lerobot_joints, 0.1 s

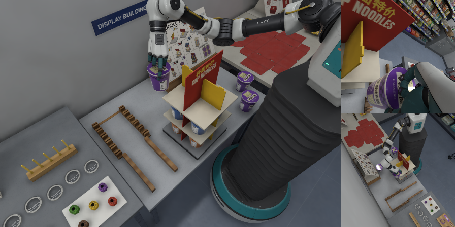R joints 38 47 88 80 -104 -63, 497 -416 404, 17 -5 -98, 29 96 0, 45, tips 16 13 125, 19 34 74, 4 113 124, -10 40 66, -21 39 59. Torso joints 430. Base. Camera 756 202 975, -27 -53 -80, -89 45 0
{"j1.pos": 38.3, "j2.pos": 47.1, "j3.pos": 88.2, "j4.pos": 79.8, "j5.pos": -103.7, "j6.pos": -62.9, "grip.pos": 47, "thumb_x.pos": 16.5, "thumb_y.pos": 13.3, "thumb_z.pos": 125.2, "index_x.pos": 19.4, "index_y.pos": 34.1, "index_z.pos": 74.4, "middle_x.pos": 3.6, "middle_y.pos": 112.7, "middle_z.pos": 124.1, "ring_x.pos": -9.7, "ring_y.pos": 40.4, "ring_z.pos": 66.0, "little_x.pos": -21.0, "little_y.pos": 38.6, "little_z.pos": 59.1, "t1.pos": 430.0, "forward.pos": 0.0, "left.pos": 0.0, "turn_left.pos": 0.0}

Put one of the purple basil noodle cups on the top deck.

{"j1.pos": 34.3, "j2.pos": 49.0, "j3.pos": 94.2, "j4.pos": 82.4, "j5.pos": -101.2, "j6.pos": -59.1, "grip.pos": 32, "thumb_x.pos": 15.9, "thumb_y.pos": 31.6, "thumb_z.pos": 123.2, "index_x.pos": 19.4, "index_y.pos": 34.2, "index_z.pos": 74.4, "middle_x.pos": 4.5, "middle_y.pos": 96.3, "middle_z.pos": 127.2, "ring_x.pos": -9.8, "ring_y.pos": 40.4, "ring_z.pos": 65.2, "little_x.pos": -20.6, "little_y.pos": 38.6, "little_z.pos": 59.0, "t1.pos": 430.0, "forward.pos": 0.1, "left.pos": -0.1, "turn_left.pos": 0.0}
